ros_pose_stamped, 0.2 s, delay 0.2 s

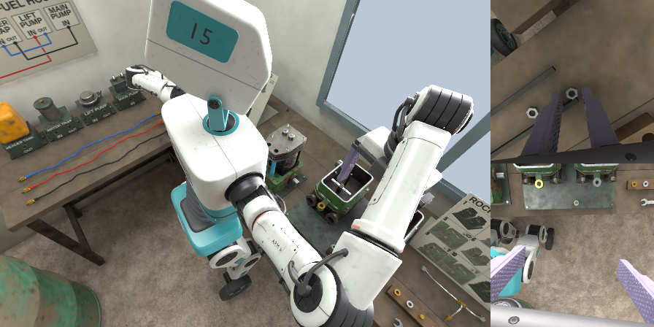R 247 -365 536, 0 0 -100, 0 -100 0, 128. L 217 506 42, 0 0 -100, 29 96 0, 28. Base. Camera -118 -462 1036, 29 51 -81, 87 -49 1
right_pose: {position: {x: 0.2467, y: -0.3649, z: 0.5355}, orientation: {x: -1.000, y: 0.000, z: 0.000, w: 0.000}}
right_gripper: {position: 0.1280}
left_pose: {position: {x: 0.2166, y: 0.5055, z: 0.0416}, orientation: {x: -0.148, y: -0.989, z: -0.001, w: 0.002}}
left_gripper: {position: 0.0282}
base: {forward: 0.0000, left: 0.0000, turn_left: 0.000}

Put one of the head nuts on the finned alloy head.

right_pose: {position: {x: 0.2466, y: -0.3650, z: 0.5358}, orientation: {x: -1.000, y: 0.000, z: 0.000, w: 0.000}}
left_pose: {position: {x: 0.2168, y: 0.5056, z: 0.0370}, orientation: {x: -0.137, y: -0.991, z: 0.000, w: 0.002}}
base: {forward: -0.0002, left: 0.0000, turn_left: 0.000}
